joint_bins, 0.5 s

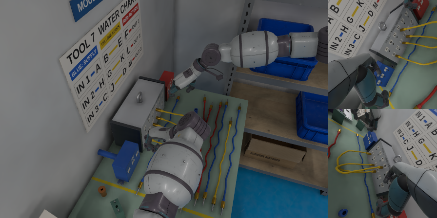R joints 79 52 -90 78 98 -36 -50, 798 -315 144, 26 -12 -96, 46 89 1, 38, tips 22 18 143, 23 98 144, 9 55 93. L joints 68 27 -83 103 23 -93 64, 665 31 146, 3 33 -94, -100 5 -1, 38, tips 22 -18 144, 22 -98 145, 9 -55 93. Torso joints 569. Base. Camera 317 416 961, 43 -53 -73, -78 -62 0

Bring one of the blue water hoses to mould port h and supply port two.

133 128 110 121 64 146 240 82 128 128 128 128 128 128 128 128 128 119 139 132 127 128 122 153 82 128 128 128 128 128 128 128 128 128 128 128 128 128
